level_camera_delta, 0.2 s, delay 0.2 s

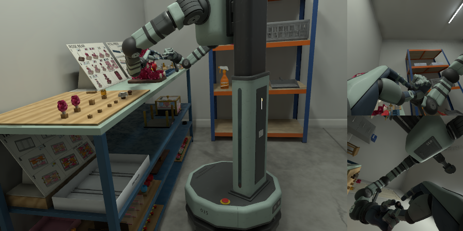R -74 88 1593, -80 7 -59, 46 -57 -68, 13, tips 13 21 104, 13 57 105, 6 36 62, -8 34 55. L -93 86 1579, 86 21 46, 12 80 -59, 4, tips 13 -27 105, 13 -50 106, 5 -37 56, -8 -35 50. Base. Camera 1026, -2 28 96, 100 7 0

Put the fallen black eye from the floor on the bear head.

R520496517501503494501t500500500i500500500m500500500r500500500 L498496499499492514496t500493498i501507498m500500500r500500500 B500500500
